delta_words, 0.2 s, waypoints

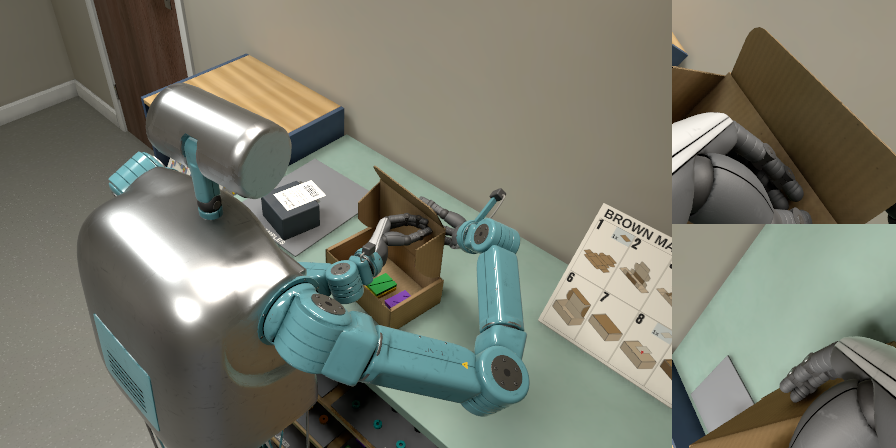R 194 914 1034, -71 3 70, 30 91 28, 83, tips 21 -3 124, 21 95 125, 6 94 125. L 186 935 1020, 98 -5 18, 18 0 -98, 7, tips 15 -34 124, 21 -56 124, 4 -57 124. Base. Camera 1146, 0 67 74, 100 0 0

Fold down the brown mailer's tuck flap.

R left 7 down 13 near 6 tipaway 6 tipright 7 close 1t490502500i500500500m495502500 L right 4 away 2 tipaway 0 open 8t500500500i500493502m500492503 B500500500
